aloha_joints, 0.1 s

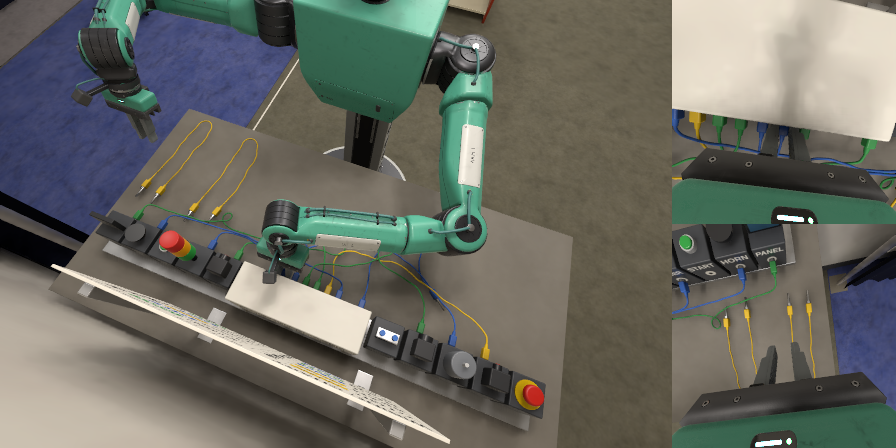R joints 99 86 -84 123 90 -90 36, 472 -445 191, 25 1 -97, 0 -100 -1, 21. L joints 76 17 -78 90 63 -93 70, 640 3 60, 25 0 -97, 0 -100 0, 14. Torso joints 567. Base. Camera 784 187 819, -38 -13 -91, -37 93 2
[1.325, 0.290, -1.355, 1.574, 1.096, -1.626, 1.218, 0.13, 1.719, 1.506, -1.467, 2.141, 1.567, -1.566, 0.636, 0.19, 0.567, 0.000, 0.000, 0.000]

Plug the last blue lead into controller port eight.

[1.325, 0.290, -1.355, 1.576, 1.097, -1.628, 1.220, 0.22, 1.719, 1.506, -1.467, 2.141, 1.567, -1.566, 0.636, 0.19, 0.567, 0.000, 0.000, 0.000]
